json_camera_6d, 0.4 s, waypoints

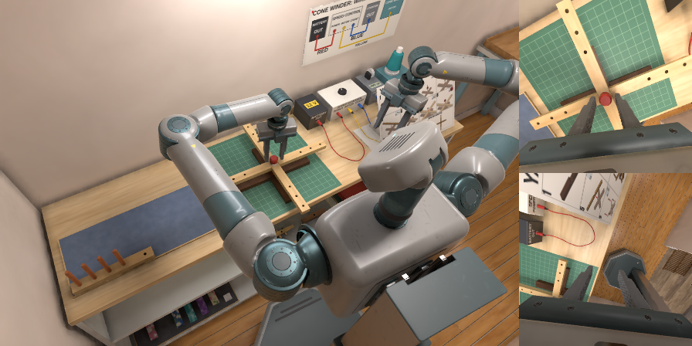R 428 -144 1191, -14 67 73, 64 62 -45, 60. L 53 -60 1288, -3 61 80, 97 -17 16, 45. Base. Camera 1101, 3 -60 -80
{"right": {"position": [0.428, -0.144, 1.191], "rotation": [0.755, -0.409, 0.512, 0.641, 0.624, -0.447], "gripper": 0.060}, "left": {"position": [0.053, -0.060, 1.288], "rotation": [-0.229, -0.778, 0.585, 0.973, -0.168, 0.158], "gripper": 0.045}, "base": [0.000, 0.000, 0.000]}

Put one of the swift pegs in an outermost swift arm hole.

{"right": {"position": [0.428, -0.144, 1.191], "rotation": [0.755, -0.409, 0.512, 0.641, 0.624, -0.447], "gripper": 0.060}, "left": {"position": [0.054, -0.075, 1.265], "rotation": [-0.230, -0.778, 0.584, 0.973, -0.168, 0.159], "gripper": 0.045}, "base": [0.000, 0.000, 0.000]}
